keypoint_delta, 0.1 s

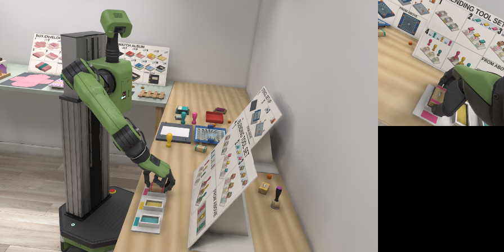R -48 634 956, 0 99 17, 100 1 -5, 45, tips 16 16 124, 24 76 125, 6 75 125, -10 43 56. Base. Camera 675, 4 39 92, 100 -10 0

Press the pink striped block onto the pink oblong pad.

R499502500517501498487500500t501518497i499491498m500491498r500500500 B500500500
